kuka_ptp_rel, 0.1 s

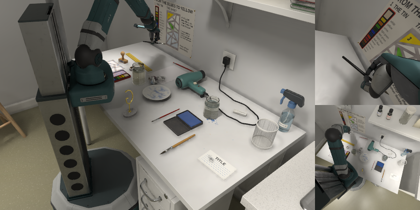R joints -48 35 99 6 0, 472 483 105, 4 4 -100, 66 75 6, 0, tips 18 36 106, 19 54 108, 7 45 65. Torso joints 528. Base. Camera 106 -1025 717, 20 79 -58, 97 -24 1

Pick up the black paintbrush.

PTP_REL {A1 0.07, A2 0.18, A3 -0.21, A4 0.09, A5 -0.02}
GRIP(0.6)
SET_base({forward -16.9, left 0.0, turn_left 0.35})
